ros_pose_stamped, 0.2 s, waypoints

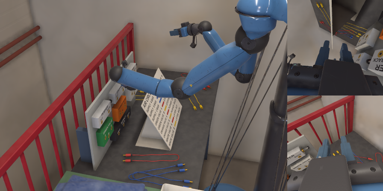R 483 -431 460, 83 -44 -34, -47 -88 0, 28. L 577 -49 307, -28 -72 -64, 94 -6 -34, 28. Base. Camera 135 1353 1157, 25 -81 -53, -96 -27 -3
right_pose: {position: {x: 0.4829, y: -0.4312, z: 0.4596}, orientation: {x: 0.795, y: -0.198, z: 0.556, w: 0.139}}
right_gripper: {position: 0.0279}
left_pose: {position: {x: 0.5771, y: -0.0495, z: 0.3068}, orientation: {x: 0.609, y: 0.670, z: -0.396, w: 0.153}}
left_gripper: {position: 0.0283}
base: {forward: 0.0000, left: 0.0000, turn_left: 0.000}

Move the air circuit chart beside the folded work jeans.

right_pose: {position: {x: 0.4830, y: -0.4314, z: 0.4595}, orientation: {x: 0.795, y: -0.198, z: 0.556, w: 0.139}}
left_pose: {position: {x: 0.5704, y: -0.0676, z: 0.2996}, orientation: {x: 0.538, y: 0.703, z: -0.442, w: 0.142}}
base: {forward: -0.0001, left: 0.0000, turn_left: 0.000}
